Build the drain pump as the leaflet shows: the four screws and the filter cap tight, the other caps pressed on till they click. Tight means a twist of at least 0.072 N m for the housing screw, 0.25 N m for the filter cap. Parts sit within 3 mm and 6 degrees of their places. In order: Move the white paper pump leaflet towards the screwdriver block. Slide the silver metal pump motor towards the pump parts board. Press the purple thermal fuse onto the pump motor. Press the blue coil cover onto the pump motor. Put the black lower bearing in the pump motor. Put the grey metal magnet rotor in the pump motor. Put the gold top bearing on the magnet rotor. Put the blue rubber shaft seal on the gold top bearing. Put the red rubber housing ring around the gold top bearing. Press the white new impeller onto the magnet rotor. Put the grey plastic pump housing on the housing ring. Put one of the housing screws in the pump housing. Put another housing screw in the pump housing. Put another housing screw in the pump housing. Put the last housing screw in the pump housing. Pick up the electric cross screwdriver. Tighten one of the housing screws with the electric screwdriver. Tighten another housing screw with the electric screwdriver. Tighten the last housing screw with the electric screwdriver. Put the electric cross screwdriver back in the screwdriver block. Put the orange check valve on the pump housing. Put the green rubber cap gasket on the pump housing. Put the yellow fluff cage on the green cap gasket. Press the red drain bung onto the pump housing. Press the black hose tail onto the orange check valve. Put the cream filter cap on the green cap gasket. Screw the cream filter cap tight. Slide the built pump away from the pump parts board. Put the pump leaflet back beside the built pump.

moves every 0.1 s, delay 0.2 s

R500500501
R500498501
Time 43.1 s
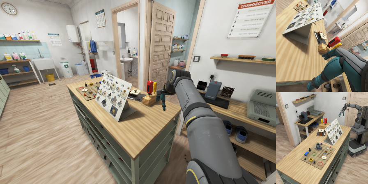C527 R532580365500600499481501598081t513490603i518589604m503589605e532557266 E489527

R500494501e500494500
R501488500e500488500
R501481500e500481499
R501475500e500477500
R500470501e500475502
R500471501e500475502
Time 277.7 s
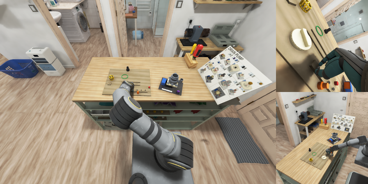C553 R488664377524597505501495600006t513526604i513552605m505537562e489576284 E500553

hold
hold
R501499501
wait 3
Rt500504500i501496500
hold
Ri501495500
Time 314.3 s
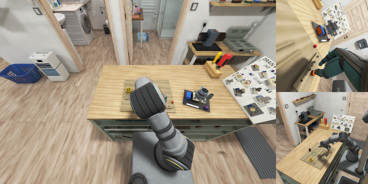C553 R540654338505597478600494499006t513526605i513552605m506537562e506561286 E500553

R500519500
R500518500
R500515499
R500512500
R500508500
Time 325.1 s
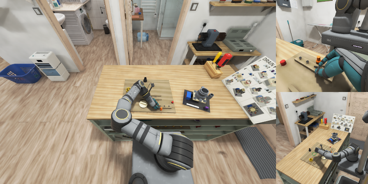C553 R536664338567574509514499401005t513527605i513552605m505537563e479608289 E500553

Rt499503500i500497500
Rt499505500i501495500
Ri501494500
Rt499502499i500498499
Rt499503498i500496498m500500499
Rm500500498
Rm500500497
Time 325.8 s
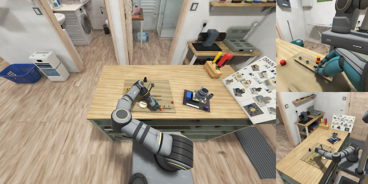C553 R536664338567574509514499401003t514528605i513550606m505537563e479608289 E500553

hold
Rt500505499
Ri501495499m500500498
hold
hold
Rt499506499
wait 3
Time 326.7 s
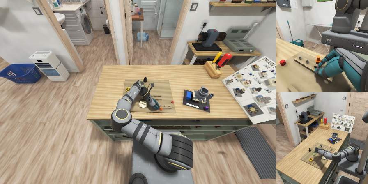C553 R536664338567574508514498401003t514528605i513550606m505537558e479608289 E500553

Rt499507498i501493498m500500499
Rt499508497i501492497m500500498
Ri501491497m500500497
hold
Rm500500498
Rm500500498
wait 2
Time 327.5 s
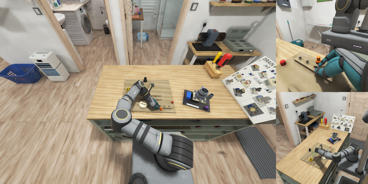C553 R536664338567574508514498401003t514528605i513550606m505537554e479608289 E500553

Rt500508498i501493498
R501500501t500507498m500500501
Ri501494498
Rt500506498m500500502
Ri501495499
Rm500500502
Rt500505499i501495498
Rt499505499
hold
Rt499504499m500499501
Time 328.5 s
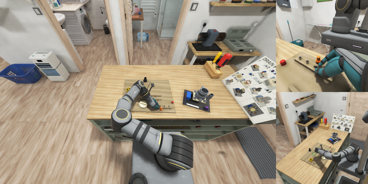C553 R536664338567574508514498401003t514528604i513550606m505537557e480608289 E500553

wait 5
R501499500
hold
hold
R501499500
hold
hold
Rt500505499
hold
hold
hold
hold
R501499500
hold
hold
hold
hold
R501498501
hold
hold
hold
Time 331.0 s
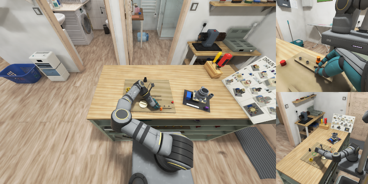C553 R536664338567574509514498401001t513529605i514548605m505536558e479608289 E500553

Ri500498500
hold
Rt499502499
R501500500i500497499
hold
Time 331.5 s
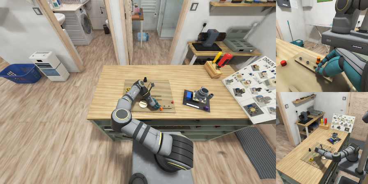C553 R536664338567574508514498401000t513531604i514547605m505536558e479608289 E500553

hold
Rt500502500
R501499500
Ri500498500
R501498501
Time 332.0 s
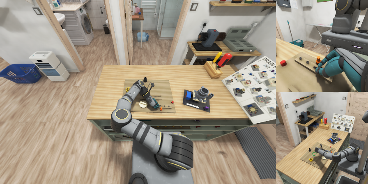C553 R536663338567574508514498401000t513531604i514546605m505536558e479608289 E500553

hold
Ri500497499m500500501
R501499500
hold
R501499500i500499500
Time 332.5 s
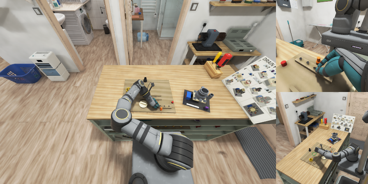C553 R536663339567574509514498401000t513532604i514545605m505536558e479608289 E500553

hold
Rt500502499
hold
hold
Ri500501500
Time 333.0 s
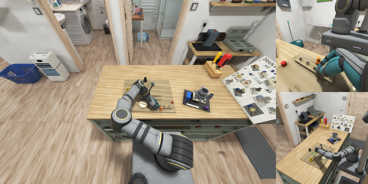C553 R536663338567574509514498401000t513533604i514544605m505536559e479607289 E500553

Rt500497500i500504500m500500502
Rt500493501i499508501m500500503
Rt500492501i499508501m500500502
Rm500500502
hold
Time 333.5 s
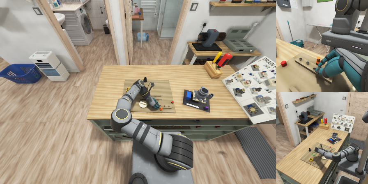C553 R536663338567574508514498401002t513529604i513550605m505536561e479607289 E500553

hold
hold
R501497500500499501500
R501493500500498504500
R500487500500496507500
R499482499499495511500
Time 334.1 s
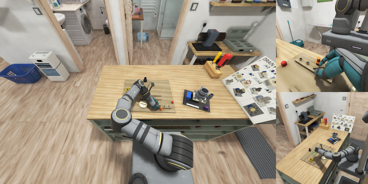C553 R536663338567574509515498401007t513525604i513553606m505536562e479607289 E500553

R498481499499494511500
R499482499499495510500
R500488499500496507500
R501493500500498504500
hold
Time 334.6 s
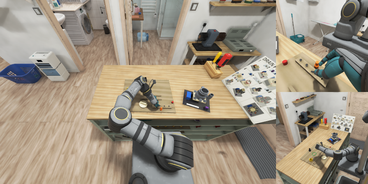C553 R535655338554583513522500403007t513525604i513553606m505536562e479599286 E500553

hold
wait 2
Rt499496501i499506501
Rt499486502i499517502
Rt499474501i499528500
Rt500472499i500528497
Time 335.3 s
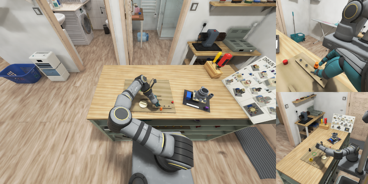C553 R535654338552584513523501403008t513525604i513553606m505536562e480596286 E500553

Rt501478497i501518496
hold
hold
hold
hold
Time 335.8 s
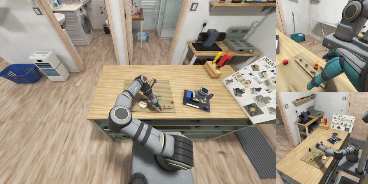C553 R535654338552584513523501403057t513492604i513586605m505536562e480596286 E500553

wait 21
Rt500507501i500498500
Rt500510499i500493497
Rt500513494i500489491
Rt500513487i500491488
Rt500510488i500491488
Rt500510493i501491494
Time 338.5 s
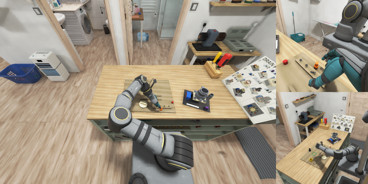C553 R535654338552584513523501403043t513500602i513576603m505536562e480596286 E500553

Rt500510497i501490497
Rt501511499i501490500
Rt501510499i500495500
Ri501495500
Rt500499500i500498499
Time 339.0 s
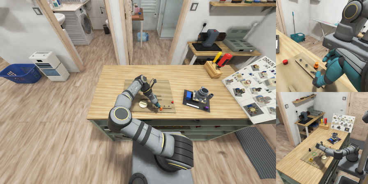C553 R535654338552584513523501403021t513516591i514562592m505536562e480596286 E500553

Rt499499499i501492497m500500498
Rt500498500i500498500m499500500
Rt501503500m500500501
Rt501504499i501497500m500500501
Rt500501500i500500501
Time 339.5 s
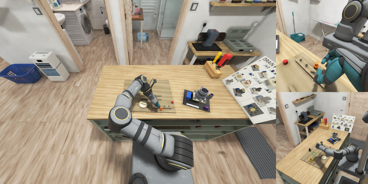C553 R535654338552584513523501403011t514521590i515553590m505536561e480596286 E500553

Rt500502500i500498500
Rt500500501i499502501
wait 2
R505508501500498500500
R508517502500496500500
R510521502500495500500
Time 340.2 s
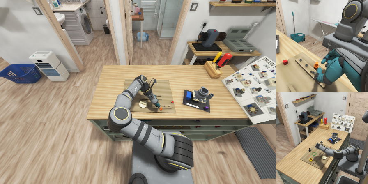C553 R535654338552584513523501403008t515524591i515554592m505536562e480596286 E500553

R509520502500495501500
R507516501
R504513501
R502511501
R501510501
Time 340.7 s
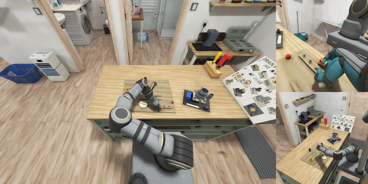C553 R538662339551584516529501404008t515524591i514554592m505536562e479600287 E500553

hold
hold
hold
hold
R500501500
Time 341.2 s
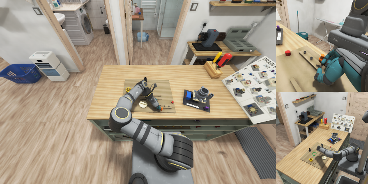C553 R538666339551585517530501404008t515524591i514554592m505536562e479601287 E500553

R500502499
R500502500
R500502500
hold
hold
hold
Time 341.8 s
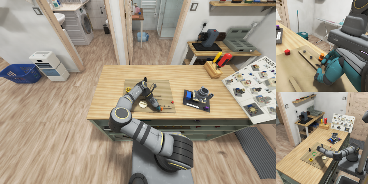C553 R538667339551585517530501404008t515524591i514554592m505536562e479601287 E500553

Rt500503500i500497500
Rt500505500i501494500
hold
Ri501494500
Ri501494500
Rt500499500i500499500
Rt500500499i500498498m500500499
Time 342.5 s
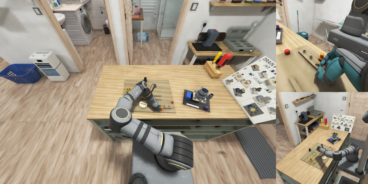C553 R537667339551585517530501404001t515529591i515548592m505536562e479602287 E500553

Rt500501498m500500498
Rt500503498i500496498m500500497
Ri500497499m500500497
Rm500500497
hold
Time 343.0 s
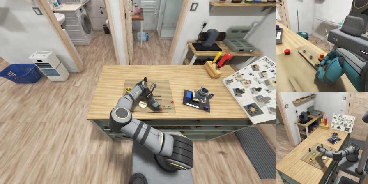C553 R537667339551585517530501404000t514529590i516546591m505536560e479602287 E500553

hold
R501498500
R501497500
R501495500
R501494500
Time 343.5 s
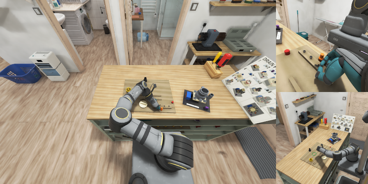C553 R537666339551585517530501404000t514529590i516545592m505536557e479601287 E500553

R501494500
R501494500
hold
R501497500
hold
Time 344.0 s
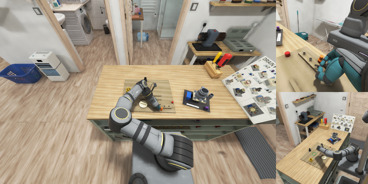C553 R537664339551585517530501404000t514529590i516545592m505536557e479600287 E500553

hold
hold
R510492503
R519485506
R528483510500499500500
R531486511498498500500
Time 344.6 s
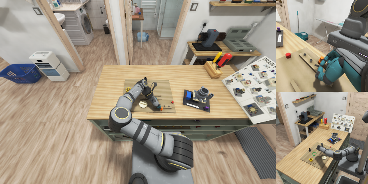C553 R539662339551585517530501404000t514529590i516545592m505536557e480600287 E500553

R527490509494493502500
R520493506490488503500
R514495504488485504500e503498504
R512496504488486504500
R513496504489486504500
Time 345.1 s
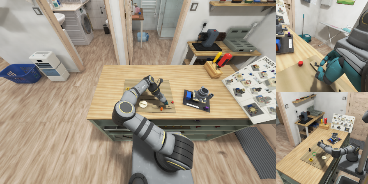C553 R550657343547587514539494408000t514529590i516545592m505536557e483597293 E500553

R514497504489487504500
R516497504489487504500
R517497506489487504500
R519496507489487504500
R521495508489487504500
